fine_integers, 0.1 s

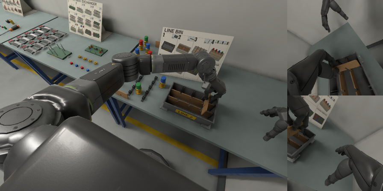R 427 -329 1025, 0 0 -100, 100 1 0, 96, tips 15 -12 123, 21 106 124, 4 106 125, -13 107 122, -28 104 102. L 487 -117 983, -3 -3 -100, -22 97 -2, 0, tips 14 -37 124, 24 -50 126, 7 -54 125, -10 -42 59, -21 -40 54. Base. Head 28 56. Camera 55 30 1475, 49 26 -83, 47 -88 0
42655,-32932,102527,-22099,-22273,-24,9600,1495,-1198,12308,2111,10566,12424,395,10619,12530,-1254,10669,12162,-2815,10436,10223,48676,-11659,98317,3468,-30918,441,24,1423,-3710,12438,2377,-5024,12561,670,-5444,12512,-956,-4159,5878,-2122,-4023,5382,0,0,0,4881,9764

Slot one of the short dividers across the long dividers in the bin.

42656,-32920,102530,-22100,-22273,-27,9600,1493,-1193,12310,2113,10562,12425,394,10616,12531,-1256,10666,12164,-2816,10434,10224,48581,-11631,97647,3459,-30813,409,0,1682,-4503,12197,2384,-5055,12539,623,-5234,12423,-964,-4173,5840,-2088,-4024,5389,3,0,2,4879,9762
